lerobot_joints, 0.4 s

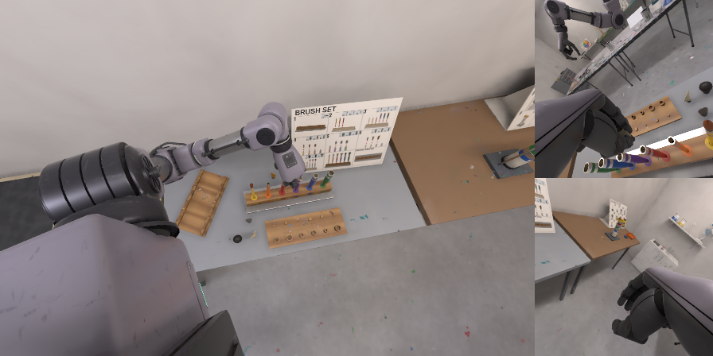R joints 6 17 135 15 -102 12, 439 -310 1119, 0 1 -100, 100 0 0, 24, tips 15 27 124, 22 66 125, 5 66 125, -11 40 66, -27 38 60. L joints -5 33 129 69 -96 -61, 352 262 1020, 10 2 -99, 2 100 2, 2, tips 15 -37 124, 21 -54 125, 5 -54 125, -12 -43 56, -28 -40 51. Torso joints 597. Base. Head 64 68. Camera 184 51 1684, 16 34 -93, 90 -44 0
{"right_j1.pos": 6.3, "right_j2.pos": 16.9, "right_j3.pos": 134.6, "right_j4.pos": 15.1, "right_j5.pos": -102.3, "right_j6.pos": 12.3, "right_grip.pos": 25, "right_thumb_x.pos": 15.1, "right_thumb_y.pos": 27.3, "right_thumb_z.pos": 124.0, "right_index_x.pos": 22.2, "right_index_y.pos": 65.8, "right_index_z.pos": 125.0, "right_middle_x.pos": 5.0, "right_middle_y.pos": 65.9, "right_middle_z.pos": 125.1, "right_ring_x.pos": -11.3, "right_ring_y.pos": 39.8, "right_ring_z.pos": 65.5, "right_little_x.pos": -27.1, "right_little_y.pos": 37.9, "right_little_z.pos": 59.6, "left_j1.pos": -5.1, "left_j2.pos": 32.9, "left_j3.pos": 128.6, "left_j4.pos": 68.6, "left_j5.pos": -96.1, "left_j6.pos": -61.4, "left_grip.pos": 2, "left_thumb_x.pos": 14.7, "left_thumb_y.pos": -36.9, "left_thumb_z.pos": 124.1, "left_index_x.pos": 21.0, "left_index_y.pos": -53.7, "left_index_z.pos": 125.5, "left_middle_x.pos": 5.0, "left_middle_y.pos": -54.4, "left_middle_z.pos": 124.9, "left_ring_x.pos": -11.8, "left_ring_y.pos": -42.7, "left_ring_z.pos": 55.6, "left_little_x.pos": -27.8, "left_little_y.pos": -40.3, "left_little_z.pos": 51.2, "t1.pos": 596.6, "forward.pos": 0.0, "left.pos": 0.0, "turn_left.pos": 0.0, "pan.pos": 64.2, "tilt.pos": 68.1}

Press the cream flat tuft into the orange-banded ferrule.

{"right_j1.pos": 6.2, "right_j2.pos": 16.9, "right_j3.pos": 134.6, "right_j4.pos": 15.2, "right_j5.pos": -102.4, "right_j6.pos": 12.3, "right_grip.pos": 25, "right_thumb_x.pos": 15.1, "right_thumb_y.pos": 26.5, "right_thumb_z.pos": 124.0, "right_index_x.pos": 22.6, "right_index_y.pos": 65.6, "right_index_z.pos": 124.9, "right_middle_x.pos": 5.0, "right_middle_y.pos": 66.4, "right_middle_z.pos": 125.0, "right_ring_x.pos": -11.4, "right_ring_y.pos": 39.7, "right_ring_z.pos": 65.2, "right_little_x.pos": -27.4, "right_little_y.pos": 38.0, "right_little_z.pos": 59.1, "left_j1.pos": -5.1, "left_j2.pos": 33.0, "left_j3.pos": 128.7, "left_j4.pos": 68.6, "left_j5.pos": -96.1, "left_j6.pos": -61.4, "left_grip.pos": 0, "left_thumb_x.pos": 16.8, "left_thumb_y.pos": -51.9, "left_thumb_z.pos": 119.0, "left_index_x.pos": 20.0, "left_index_y.pos": -45.2, "left_index_z.pos": 122.1, "left_middle_x.pos": 5.0, "left_middle_y.pos": -47.6, "left_middle_z.pos": 121.7, "left_ring_x.pos": -11.6, "left_ring_y.pos": -42.3, "left_ring_z.pos": 55.9, "left_little_x.pos": -27.6, "left_little_y.pos": -40.4, "left_little_z.pos": 51.2, "t1.pos": 596.6, "forward.pos": -14.2, "left.pos": 11.2, "turn_left.pos": 0.0, "pan.pos": 64.1, "tilt.pos": 68.1}
